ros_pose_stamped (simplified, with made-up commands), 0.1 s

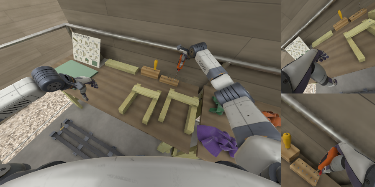R 802 -327 230, 15 11 -98, 96 -27 12, 39, tips 10 15 128, 20 70 129, 2 68 124, -10 42 58, -22 41 53. L 472 288 253, 0 0 -100, -97 26 0, 81, tips 15 1 124, 21 -95 125, 4 -95 126, -12 -96 122, -28 -97 106. Base. Head 0 52. Camera 126 0 684, 62 0 -79, 0 -100 0
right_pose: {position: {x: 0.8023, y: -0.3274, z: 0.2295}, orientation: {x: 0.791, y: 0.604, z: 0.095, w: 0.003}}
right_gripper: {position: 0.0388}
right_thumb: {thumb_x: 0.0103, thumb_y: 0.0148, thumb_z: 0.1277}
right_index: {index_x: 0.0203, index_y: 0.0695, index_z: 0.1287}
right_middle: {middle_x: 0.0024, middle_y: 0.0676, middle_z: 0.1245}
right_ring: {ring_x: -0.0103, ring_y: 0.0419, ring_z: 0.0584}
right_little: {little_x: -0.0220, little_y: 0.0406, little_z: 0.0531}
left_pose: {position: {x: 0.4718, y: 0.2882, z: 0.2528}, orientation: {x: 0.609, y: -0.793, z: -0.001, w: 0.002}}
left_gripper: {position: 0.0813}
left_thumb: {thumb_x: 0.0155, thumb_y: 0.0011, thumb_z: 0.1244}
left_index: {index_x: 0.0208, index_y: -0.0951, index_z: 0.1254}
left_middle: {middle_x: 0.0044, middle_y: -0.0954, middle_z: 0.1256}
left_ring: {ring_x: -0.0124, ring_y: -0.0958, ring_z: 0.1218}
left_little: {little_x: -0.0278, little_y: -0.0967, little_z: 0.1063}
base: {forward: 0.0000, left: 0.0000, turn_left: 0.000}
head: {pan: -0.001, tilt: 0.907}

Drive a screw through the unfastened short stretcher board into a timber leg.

right_pose: {position: {x: 0.8024, y: -0.3274, z: 0.2266}, orientation: {x: 0.792, y: 0.603, z: 0.098, w: 0.004}}
right_gripper: {position: 0.0238}
right_thumb: {thumb_x: 0.0115, thumb_y: 0.0358, thumb_z: 0.1267}
right_index: {index_x: 0.0201, index_y: 0.0616, index_z: 0.1277}
right_middle: {middle_x: 0.0037, middle_y: 0.0529, middle_z: 0.1184}
right_ring: {ring_x: -0.0100, ring_y: 0.0423, ring_z: 0.0580}
right_little: {little_x: -0.0217, little_y: 0.0406, little_z: 0.0530}
left_pose: {position: {x: 0.4710, y: 0.2883, z: 0.2532}, orientation: {x: 0.609, y: -0.793, z: -0.001, w: 0.002}}
left_gripper: {position: 0.0815}
left_thumb: {thumb_x: 0.0155, thumb_y: 0.0013, thumb_z: 0.1243}
left_index: {index_x: 0.0206, index_y: -0.0950, index_z: 0.1257}
left_middle: {middle_x: 0.0044, middle_y: -0.0956, middle_z: 0.1256}
left_ring: {ring_x: -0.0123, ring_y: -0.0951, ring_z: 0.1218}
left_little: {little_x: -0.0276, little_y: -0.0963, little_z: 0.1063}
head: {pan: -0.003, tilt: 0.907}
